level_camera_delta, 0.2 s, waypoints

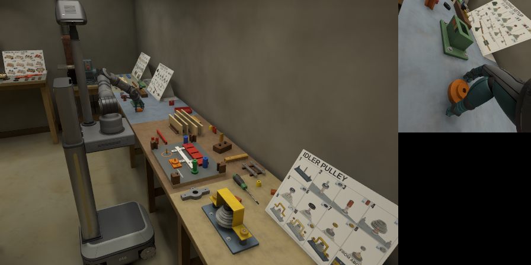R -474 751 2048, 1 100 0, 37 0 93, 74, tips 13 -4 105, 18 83 106, 3 82 105. Base. Camera 765, 1 42 91, 100 -2 0

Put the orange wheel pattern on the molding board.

R500501500500500500496t500503500i500497500m500497500 B500500500
